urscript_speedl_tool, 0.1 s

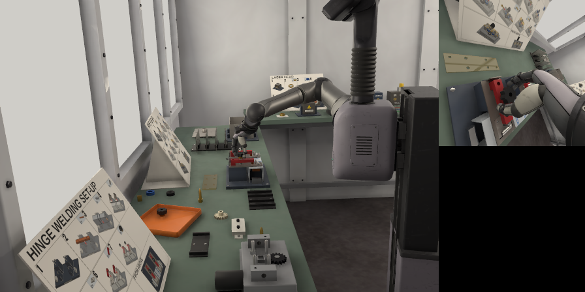R 60 435 1530, 1 100 -1, -51 1 86, 41, tips 13 12 104, 20 66 106, 6 67 105, -8 34 54. Base. Camera 1403, -1 25 97, 100 5 0

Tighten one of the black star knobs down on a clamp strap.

speedl(in_tool([0.000, 0.000, 0.000, -0.02, 0.00, -1.94]), a=5)
rq_move(128)
set_thumb([0.000, 0.000, 0.000])
set_index([0.000, 0.000, 0.000])
set_middle([0.000, 0.000, 0.000])
set_ring([0.000, 0.000, 0.000])
set_base([0.000, 0.000, 0.00])
